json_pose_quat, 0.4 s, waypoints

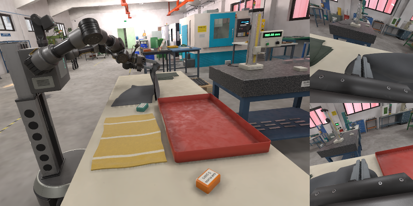R 752 -225 272, 96 -11 -26, -12 -99 0, 3. L 800 141 170, 95 -15 -26, -15 -99 0, 5. Base. Camera 460 -1432 444, 21 91 -35, 97 -25 -7
{"right": {"position": [0.752, -0.225, 0.272], "rotation": [0.035, 0.792, -0.047, 0.608], "gripper": 0.003}, "left": {"position": [0.800, 0.141, 0.170], "rotation": [0.046, 0.792, -0.061, 0.606], "gripper": 0.005}, "base": [0.000, 0.000, 0.000]}

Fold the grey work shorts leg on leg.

{"right": {"position": [0.713, -0.215, 0.232], "rotation": [0.021, 0.793, -0.028, 0.609], "gripper": 0.002}, "left": {"position": [0.761, 0.151, 0.130], "rotation": [0.047, 0.793, -0.059, 0.605], "gripper": 0.000}}
